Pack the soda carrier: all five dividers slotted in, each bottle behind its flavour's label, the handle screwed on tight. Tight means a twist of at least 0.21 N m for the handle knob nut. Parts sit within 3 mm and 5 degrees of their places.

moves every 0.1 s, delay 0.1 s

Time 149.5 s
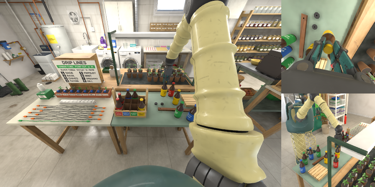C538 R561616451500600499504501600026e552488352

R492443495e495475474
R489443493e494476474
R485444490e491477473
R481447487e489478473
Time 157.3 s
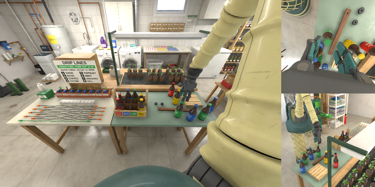C539 R585623390500600500503500600050e569467322

R499511499
R499505499
hold
hold
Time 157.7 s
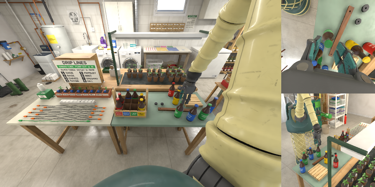C538 R585626390500600500503500600050e569469325

hold
hold
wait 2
R500509500
R499517500500501500500
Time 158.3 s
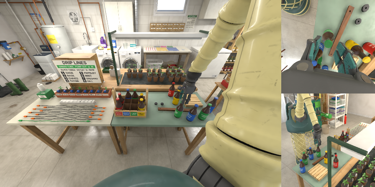C538 R585628391500600500503500600050e569470326

R499520500
R500517500
R500509500
hold
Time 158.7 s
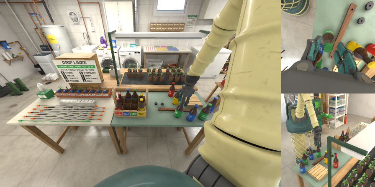C539 R585635390500600500504500600050e570473331

R499499499
R499499499500500500460
R500500500500500500460
R500500500500500500460
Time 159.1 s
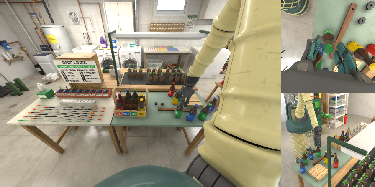C538 R585635391500600500504500600032e570473331

R499499500500500500468
hold
hold
R500499499
hold
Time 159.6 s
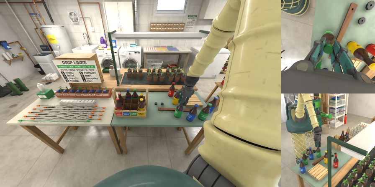C538 R585635391500600500504500600026e570473331

hold
hold
hold
hold
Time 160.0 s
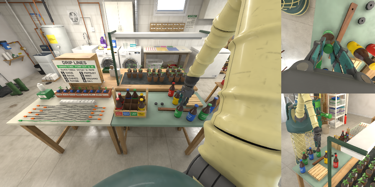C538 R585635391500600500504500600026e570473331

hold
R499498499
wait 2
R499486500
R498473500
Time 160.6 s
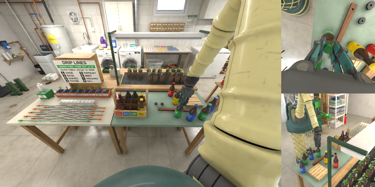C539 R585632390500600499504501600026e569472329

R494460499e494480470
R489451498
R482448499
R474451499
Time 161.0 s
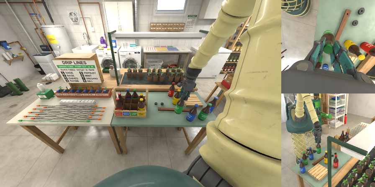C538 R580614390500600500504500600026e564463316

R467457498
R463461497
R458465496e475487473
R454469497e476490475
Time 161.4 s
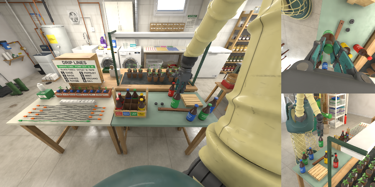C538 R565598389501600500504500600026e552457303

R452473497
R450476497
R449479497
R449481497
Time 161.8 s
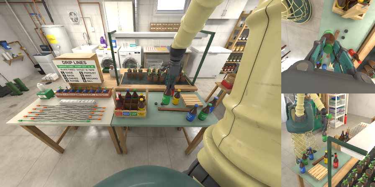C538 R542587388501600500504500600026e539454295

R449483498e476498488
R448485501e477500491
R449486506
R450486513
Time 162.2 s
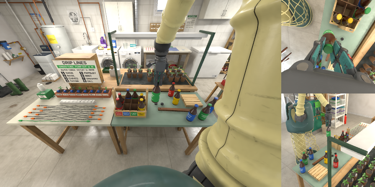C538 R522582389501600500504500600026e527454291

R453485520
R455486526
R457490530
R458495532501499501500e482513525
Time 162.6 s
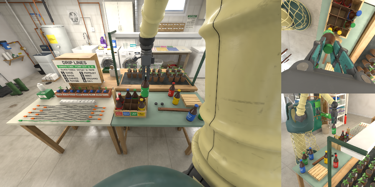C538 R503576399501600499504501600026e516458296

R461506532e482515530
R466519530e480518533
R473534523e482520533
R481544516e485521532
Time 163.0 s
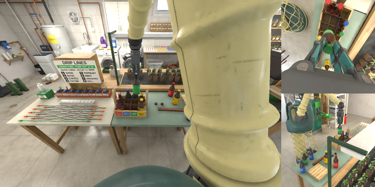C539 R488585411501600500503500600026e507465309

R489547509e489519530
R494545505e492517527
R498535502e495513520
R500523500e497509513
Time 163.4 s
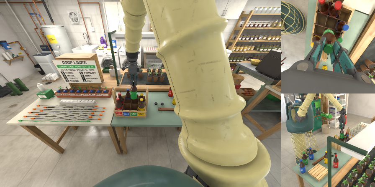C539 R485604414500600500503500600026e503473320

R501512498e499505508
R501505498e500503504
Re500501502
hold
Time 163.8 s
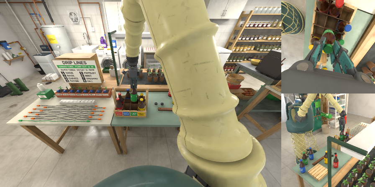C539 R485608414500600500503500600026e502474322

hold
hold
R500499499500500498500
R500500499500500497500
R499504499
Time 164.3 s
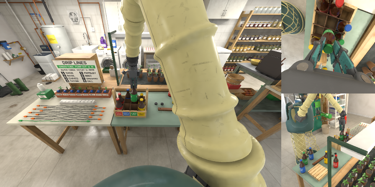C538 R485608414502600500503500600026e500475322

R499508499
R501513499
R501519500499500500500
R500530500
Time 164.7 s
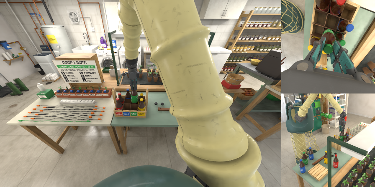C538 R485613414503600500503500600026e499478325

R499538500
R500536499
R500525499
R500511499
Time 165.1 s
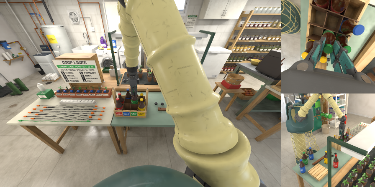C539 R485630414503600499503501600026e496484332

hold
hold
R500499499
R500501500
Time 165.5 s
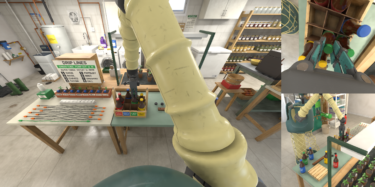C538 R485631414503600499503501600026e496485333

R500502500
R500502500500500500515
R500501499500500500514
hold
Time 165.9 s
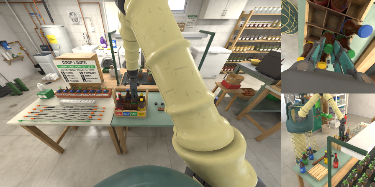C538 R485632414503600499503501600040e496486334

R500500499
hold
hold
R500488499e505494494
R501475500e507487487
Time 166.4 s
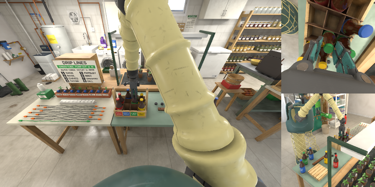C539 R485631414503600499503501600040e497485333

R507462501e510481482
R514456502e515479481
R524458505
R534466507500500500500
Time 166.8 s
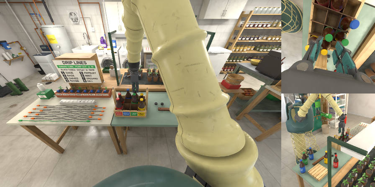C538 R491613415503600500503500600040e503476326

R542476509
R548484510
R551492510500500500500
R551498510500500500509
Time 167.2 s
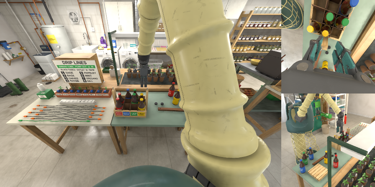C538 R514605420502600500503500600040e516472326

R551501510e534499512
R551502510500500500500e534500512
R552503510e532501511
R551503509e531503510
